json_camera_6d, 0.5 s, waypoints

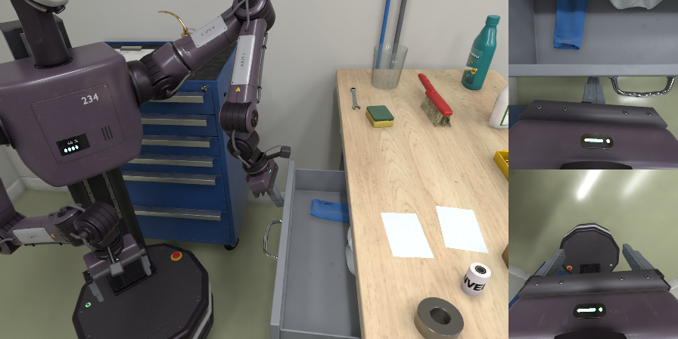R -320 277 864, 5 80 59, -80 39 -46, 110. L 70 90 977, 47 75 47, -23 61 -76, 0. Camera 737, -5 -80 -59
{"right": {"position": [-0.320, 0.277, 0.864], "rotation": [0.597, 0.455, -0.660, -0.801, 0.385, -0.459], "gripper": 0.110}, "left": {"position": [0.070, 0.090, 0.977], "rotation": [0.855, -0.247, -0.456, -0.226, 0.615, -0.756], "gripper": 0.000}}

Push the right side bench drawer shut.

{"right": {"position": [-0.319, 0.277, 0.864], "rotation": [0.597, 0.455, -0.661, -0.801, 0.385, -0.459], "gripper": 0.110}, "left": {"position": [0.175, 0.102, 0.969], "rotation": [0.701, -0.522, -0.486, -0.167, 0.542, -0.824], "gripper": 0.000}}
